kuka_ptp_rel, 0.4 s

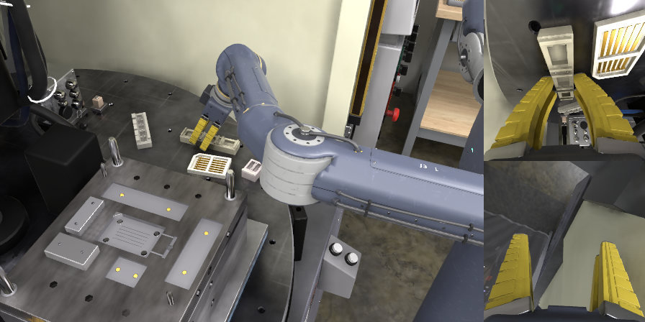R joints -4 136 -6 80 -78 108 134, 429 -639 344, 0 0 -100, 0 100 0, 110. L joints 94 -9 -100 70 -129 84 -137, 663 -224 19, 40 -13 -91, 30 95 0, 31. Camera 533 632 750, 3 -73 -69, -100 -4 0

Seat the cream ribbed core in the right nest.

R: PTP_REL {A1 0.10, A2 0.00, A3 -0.04, A4 0.07, A5 -0.01, A6 0.00, A7 0.03}
L: PTP_REL {A1 0.70, A2 0.09, A3 0.21, A4 0.28, A5 0.43, A6 0.41, A7 -0.17}
L: GRIP(24.4)
